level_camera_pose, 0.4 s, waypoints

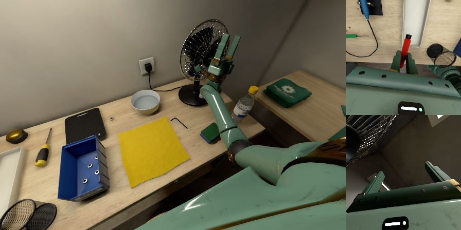R 209 186 511, 19 -96 22, -63 -29 -71, 110. L -603 395 -10, 0 100 0, 96 0 29, 15. Base. Head -25 50. Camera 559, 0 76 64, 100 0 0
R552547378519404522437471429110 L349599247500600500596500529015 B500500500 E500500

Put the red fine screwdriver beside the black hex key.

R513566387453430554437484424110 L349599248500600500596500529009
